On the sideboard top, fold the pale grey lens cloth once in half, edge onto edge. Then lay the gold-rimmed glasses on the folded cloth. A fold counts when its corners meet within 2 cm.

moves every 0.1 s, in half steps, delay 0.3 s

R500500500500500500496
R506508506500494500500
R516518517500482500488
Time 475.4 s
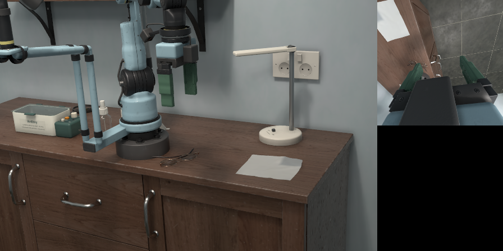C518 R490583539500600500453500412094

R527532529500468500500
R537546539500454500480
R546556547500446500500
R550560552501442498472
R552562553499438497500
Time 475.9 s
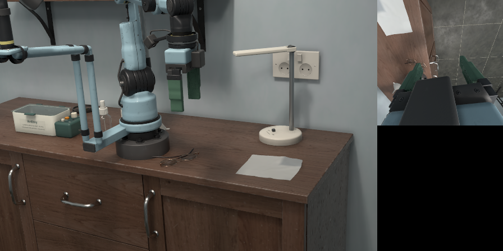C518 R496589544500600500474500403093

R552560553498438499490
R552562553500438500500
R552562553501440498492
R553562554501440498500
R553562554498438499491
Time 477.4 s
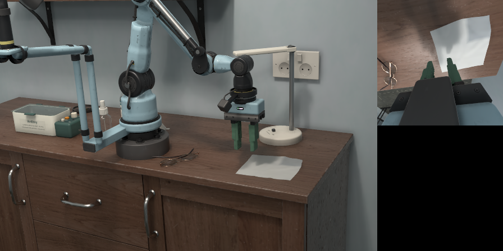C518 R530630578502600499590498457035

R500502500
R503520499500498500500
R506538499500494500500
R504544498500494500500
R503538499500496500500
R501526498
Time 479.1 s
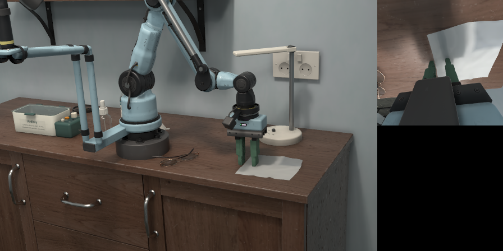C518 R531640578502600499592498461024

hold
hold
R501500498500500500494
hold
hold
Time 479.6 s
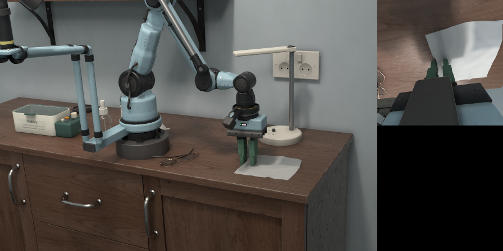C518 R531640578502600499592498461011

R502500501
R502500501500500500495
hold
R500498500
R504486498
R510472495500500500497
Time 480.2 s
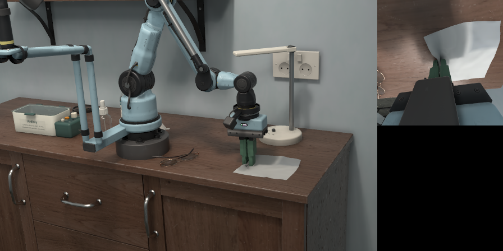C518 R531640578502600499592498461007

R519464493500500500504
R525462490501500503500
R532466487
R532472487501500503500
R520484491
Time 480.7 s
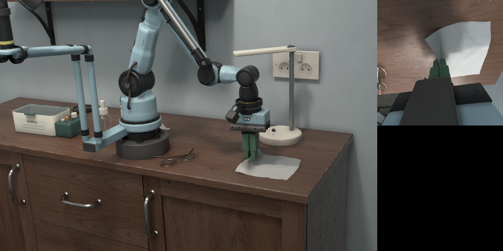C518 R535633576501600499592499461007

hold
hold
hold
hold
hold
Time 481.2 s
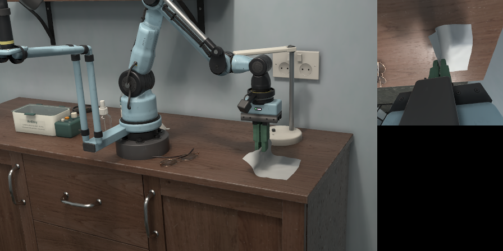C518 R539629574500600500592500461007

R511502497503500507500
R522502490508500514500
R532504487510502522500
R536506484512502526500
R538510484512502526500
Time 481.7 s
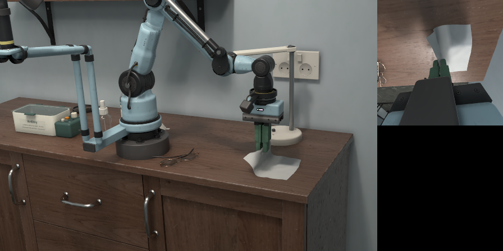C518 R542630573495600503592506461007

R536514484510502525500
R531520488510502522500
R528522489507500519500
R522522490505500515500
R516520493504502512527
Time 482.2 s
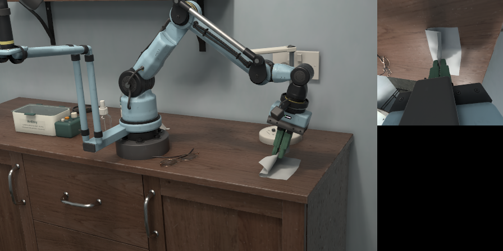C518 R552633569470594514586534461007

R509512496503502507500
hold
hold
hold
hold
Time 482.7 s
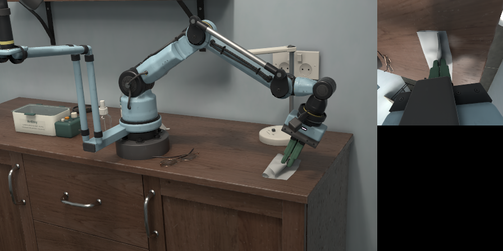C518 R555637568463591517583541462012

R500502500499500497500
R507504497492500486500
R516506493488500474500
R522508490486500465500
R526506488484500464500
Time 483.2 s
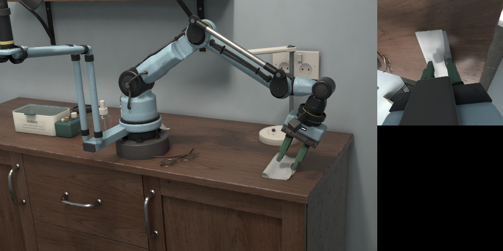C518 R555637567467593515585536461034

R529504487485500467500
R529500487486500470506
R526490488491500480500
R522476490497500493515
R516458493
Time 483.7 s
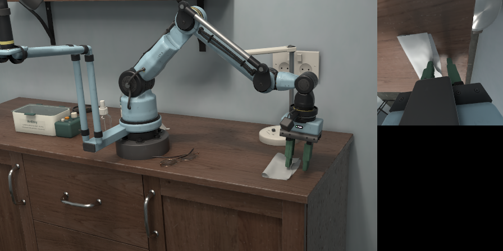C518 R563638564498600500591502458034

R507450497
R503466499
R500488500
hold
hold
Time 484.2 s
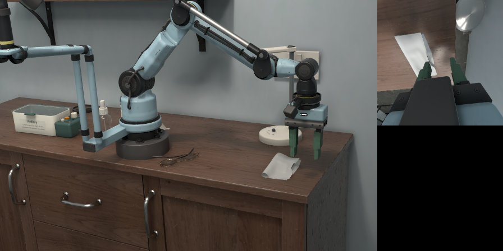C518 R566629563499600500591500458049

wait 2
R488500504500502500500
R475500510499506502503
R456500518498512503500
R438502525498516503505
R420502530497520505500
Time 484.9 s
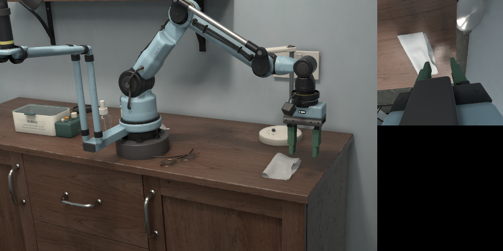C518 R563629564499600500590501456049

R410500536496524507500
R406500538495524508500
R404502537495524508503
R404502537496526507500
R403500539496526507500
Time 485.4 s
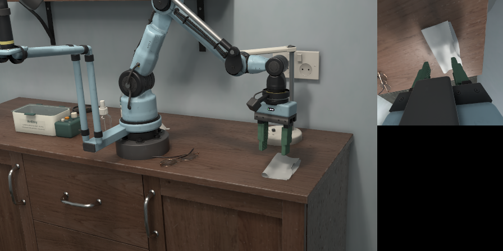C518 R542629573494600497580503440054

R404500537495524508500
R404500537495524508505
R404500537494524506500
R404500537494524506500
R407500536494524506500
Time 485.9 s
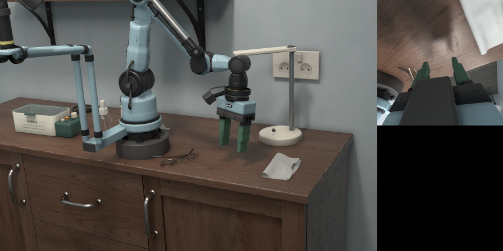C518 R516629583487599494563504422062

R413500533494522506500
R433500524494518506500
R453502518495512504503
R469500512498508503500
R479500508499506502500
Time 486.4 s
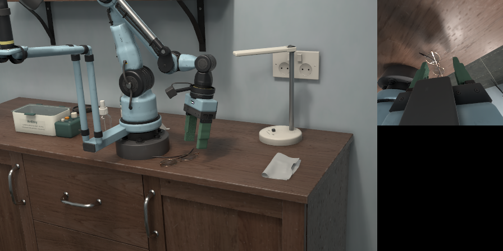C518 R492630593481598491545501411062

R490500505
hold
R500500500
hold
hold
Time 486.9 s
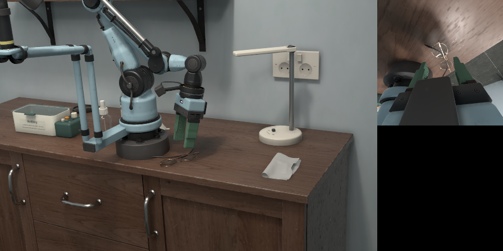C518 R487630595480597491541500409065

hold
R504520498502498497500
R508540495503494495496
R507542497
R503536499501498498500
R501524498
R501514498500500500496
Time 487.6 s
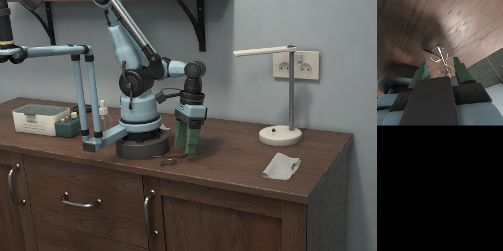C518 R488636594482598492544500410065

hold
hold
hold
R500500500500500500496
hold
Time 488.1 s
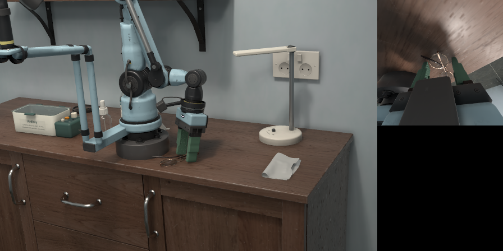C518 R489640594482598492544500410057

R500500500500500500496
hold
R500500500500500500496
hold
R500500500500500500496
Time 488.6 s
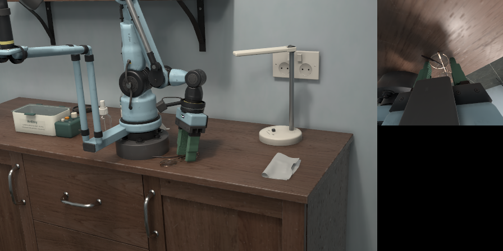C518 R489640594482598492544500410045

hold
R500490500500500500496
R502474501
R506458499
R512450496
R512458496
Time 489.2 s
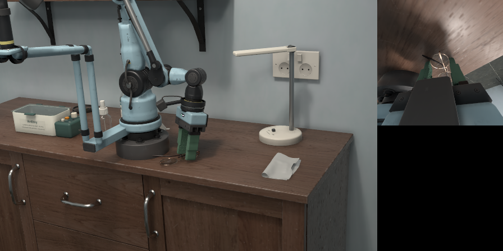C518 R489636594482598492544500410045

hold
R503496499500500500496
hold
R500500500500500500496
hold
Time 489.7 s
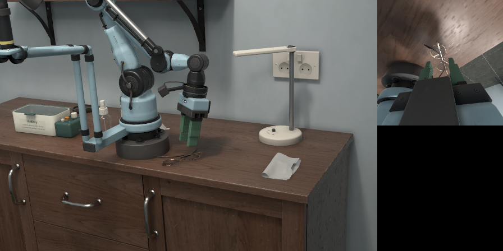C518 R491629593482598492544500410041

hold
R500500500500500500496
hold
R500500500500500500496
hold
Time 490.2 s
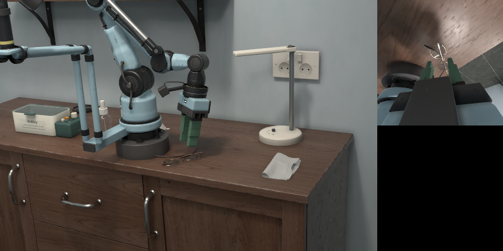C518 R491629593482598492544500410033

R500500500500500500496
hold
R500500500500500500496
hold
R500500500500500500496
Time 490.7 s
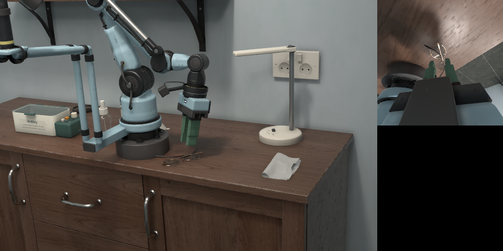C518 R491629593482598492544500410025

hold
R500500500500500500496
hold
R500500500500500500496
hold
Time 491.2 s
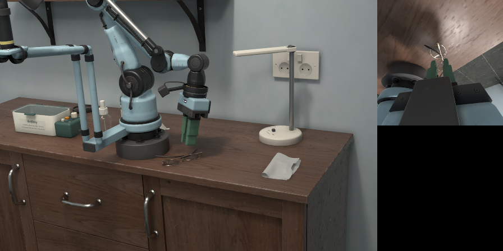C518 R491629593482598492544500410013

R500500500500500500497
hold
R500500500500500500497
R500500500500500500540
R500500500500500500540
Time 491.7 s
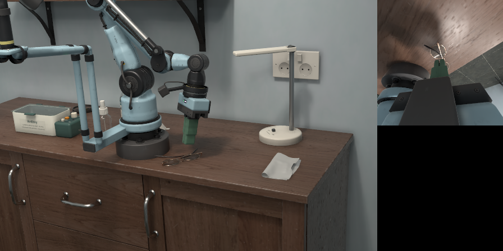C518 R491629593482598492544500410001

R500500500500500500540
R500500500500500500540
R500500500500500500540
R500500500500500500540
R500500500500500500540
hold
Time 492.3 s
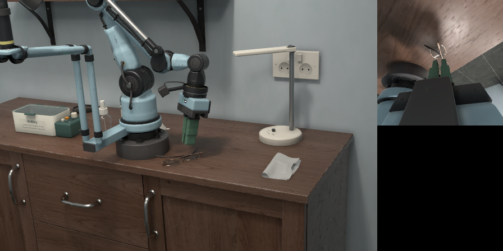C518 R491629593482598492544500410023

hold
hold
hold
hold
R500512500501496498500
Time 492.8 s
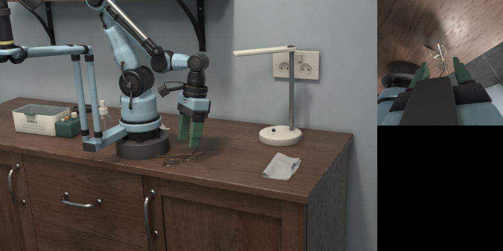C518 R491629593482598492544500410063

R500534500503488495500
R498544499503488492496
R498540499500492496500
R500532500
R502520501
R500508500502500501496
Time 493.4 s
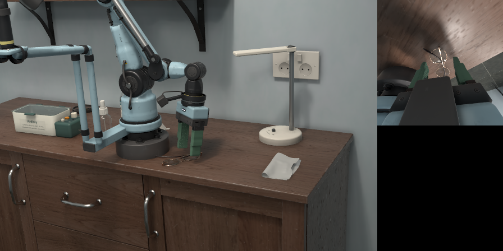C518 R491638593487599492551500414061

R500502500
hold
hold
R500500500500500500496
hold
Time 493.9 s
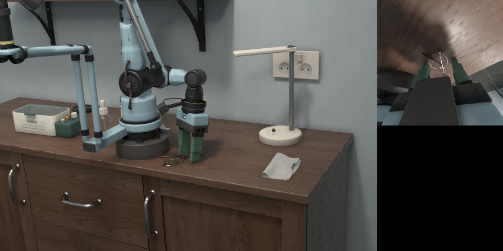C518 R491640593486599492551500414055

R500500500500500500496
hold
R500500500500500500496
hold
R500500500500500500496
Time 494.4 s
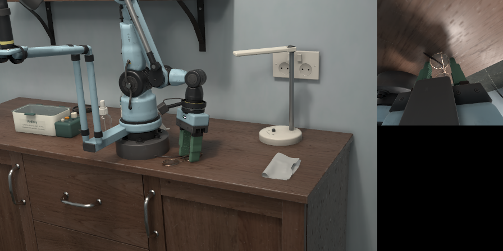C518 R491640593486599492551500414047

hold
R500490500500500500496
R503474499
R506460499
R511450497
R514456497
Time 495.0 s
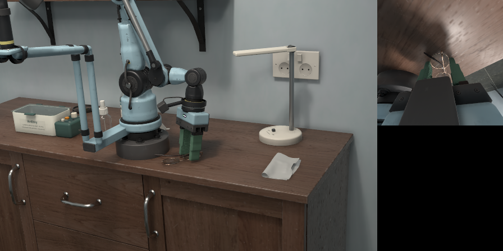C518 R491637593486599492551501414045

hold
R503496499
R500500500
hold
R515500495500496500500
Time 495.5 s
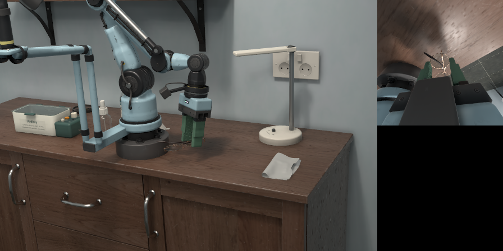C518 R493629593486599492551500414045

R540502489501488498500
R570502482501480498500
R592502477500472500500
R604502473500468500500
R607502472499468497500
R607500472499468497500
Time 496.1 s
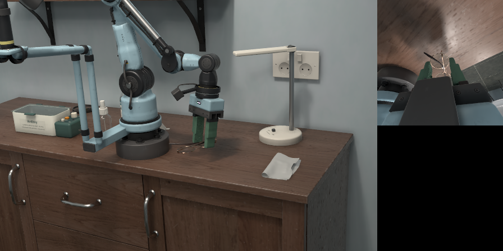C518 R507630589488599491562501422045

R607500472500468500500
R607500472500468500500
R607500472498468499500
R598508474498470499500
R582522478498474499500
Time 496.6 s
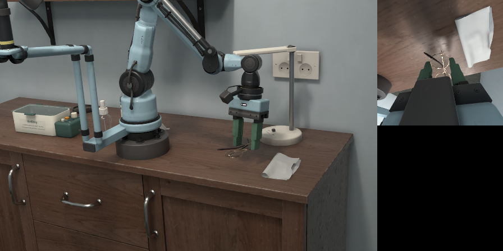C518 R536630581491599488583501444045

R556532485499482497500
R526538492
R506532499
R500520500500500500500
R500510500
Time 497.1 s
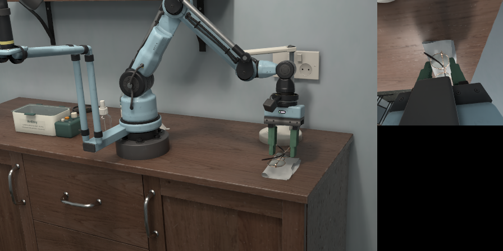C518 R554636576494599486592500461045

hold
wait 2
R499498502500500500510
R499500502500500500509
R500500500
hold
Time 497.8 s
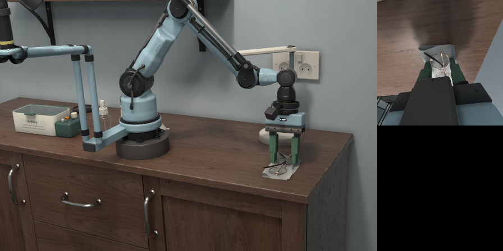C518 R554639575494599486592500461045

hold
hold
R500492500
R500478500
R500462500500500500504
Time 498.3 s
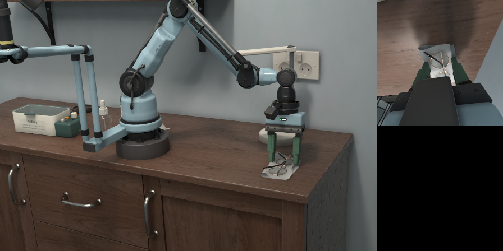C518 R554639576494599486592500461054

R499448497
R501440494500500500519
R503436488
R502442485500500500513
R502456489
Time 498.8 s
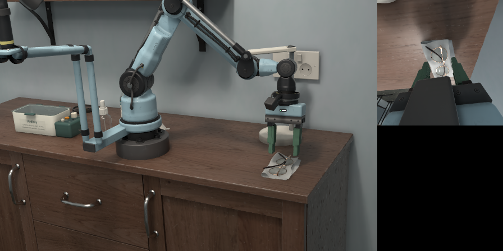C518 R554630575494599486592500461060

R501474494
hold
hold
R500500500
hold
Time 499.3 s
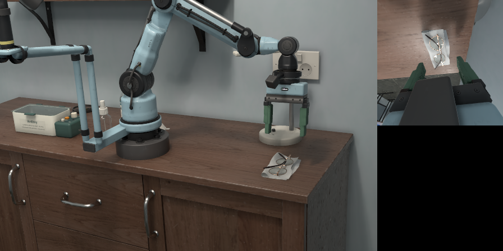C518 R555618573494599486592500461080

hold
hold
hold
hold
hold
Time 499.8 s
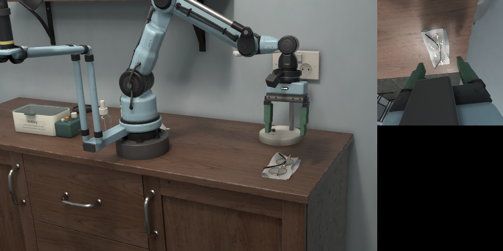C518 R555618573494599486592500461080

hold
hold
hold
hold
hold
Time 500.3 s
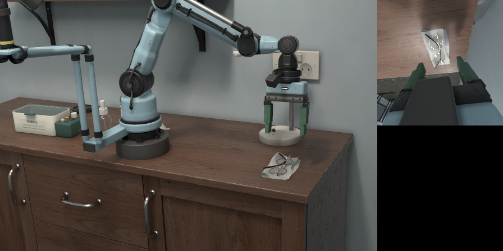C518 R555618573494599486592500461080

done
